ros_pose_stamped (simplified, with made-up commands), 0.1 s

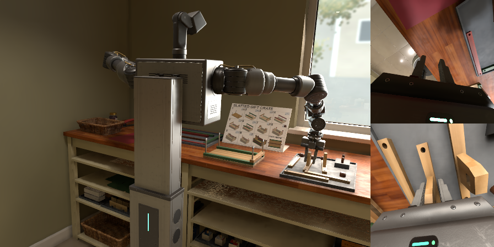R 546 -531 40, 0 7 -100, -3 -100 -7, 31. L 434 454 210, 0 0 -100, 70 -72 0, 33. Base. Camera -1082 -676 515, 86 48 -19, 49 -87 3
right_pose: {position: {x: 0.5456, y: -0.5314, z: 0.0399}, orientation: {x: -0.999, y: 0.016, z: -0.002, w: 0.036}}
right_gripper: {position: 0.0307}
left_pose: {position: {x: 0.4345, y: 0.4539, z: 0.2105}, orientation: {x: 0.926, y: 0.377, z: 0.000, w: 0.000}}
left_gripper: {position: 0.0330}
base: {forward: 0.0000, left: 0.0000, turn_left: 0.000}

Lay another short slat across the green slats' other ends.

right_pose: {position: {x: 0.5474, y: -0.5305, z: 0.0690}, orientation: {x: -0.999, y: 0.016, z: -0.002, w: 0.036}}
left_pose: {position: {x: 0.4344, y: 0.4540, z: 0.2105}, orientation: {x: 0.926, y: 0.377, z: 0.000, w: 0.000}}
